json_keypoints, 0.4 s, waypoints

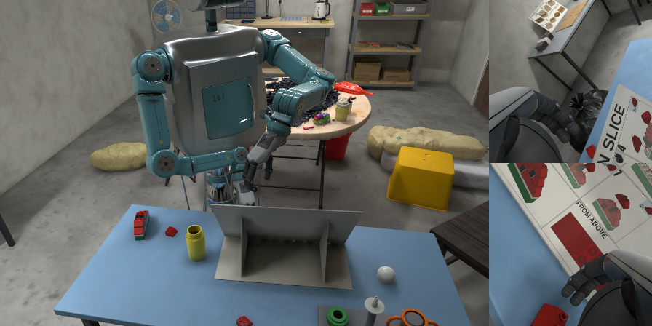R 284 -42 37, -1 0 -100, 92 -40 -1, 47, tips 15 16 124, 24 78 125, 7 78 125. L 479 -133 336, -1 0 -100, -25 97 0, 48, tips 15 -15 124, 24 -78 126, 6 -78 125. Base. Camera 1100 -588 859, -72 47 -52, 56 82 -3
{"right": {"points": [284.3, -42.3, 157.3, 252.7, -28.8, 37.5, 314.4, -55.7, 37.2], "thumb": [15.2, 15.5, 124.1], "index": [23.9, 77.9, 125.1], "middle": [6.9, 77.9, 125.4]}, "left": {"points": [480.2, -133.6, 456.0, 470.9, -100.6, 336.1, 488.0, -166.2, 335.8], "thumb": [15.3, -15.4, 123.8], "index": [23.7, -78.3, 125.7], "middle": [6.4, -78.2, 125.1]}, "base": [0.0, 0.0, 0.000]}

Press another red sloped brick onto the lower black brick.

{"right": {"points": [284.5, -44.2, 134.2, 252.9, -30.3, 14.4, 314.5, -57.2, 13.9], "thumb": [15.1, 15.6, 124.1], "middle": [6.9, 77.8, 125.4]}, "left": {"points": [480.2, -133.6, 456.0, 470.8, -100.5, 336.1, 488.0, -166.3, 335.9], "index": [24.1, -78.0, 125.7], "middle": [6.4, -77.4, 125.0]}}
